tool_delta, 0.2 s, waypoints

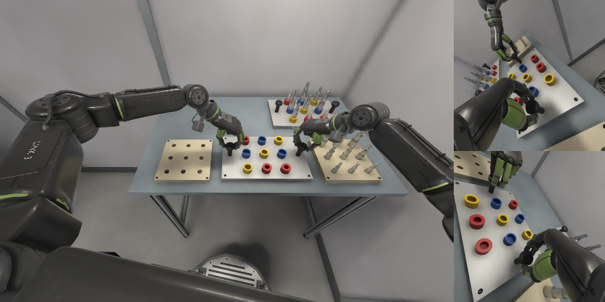R 283 469 409, 0 100 -1, -62 0 78, 26, tips 13 26 124, 24 68 125, 6 66 125, -10 40 59, -21 40 54. L 11 468 411, 0 100 -1, -100 0 1, 27, tips 15 -25 124, 24 -68 125, 6 -67 125, -10 -40 59, -21 -41 53. Base. Camera 552, 0 77 63, 100 0 0

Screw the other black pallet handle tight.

R501499500500500541485t504518496i499490498m500491497r500501499l500500499 L501499500500500542485t501485496i498510498m500506498r500499498l500499498 B500500500
